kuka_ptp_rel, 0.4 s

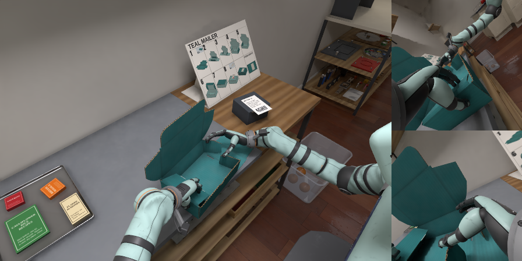R joints 22 28 -7 95 101 -43 35, 552 -141 928, 10 98 -17, 99 -9 6, 74, tips 13 -4 104, 17 82 105, 4 83 105. L joints 56 53 -52 107 104 -51 -13, 471 53 910, 6 -27 -96, -21 94 -27, 42, tips 13 -13 104, 18 -66 105, 3 -68 105. Torso joints 234. Base. Camera 170 332 1575, 52 -51 -68, -70 -72 0

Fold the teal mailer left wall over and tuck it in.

R: PTP_REL {A1 -0.20, A2 0.76, A3 -0.50, A4 0.94, A5 -1.28, A6 0.28, A7 2.45}
R: GRIP(73.9)
R: SET_middle({middle_x -1.2, middle_y 0.3, middle_z 0.9})
L: GRIP(40.0)
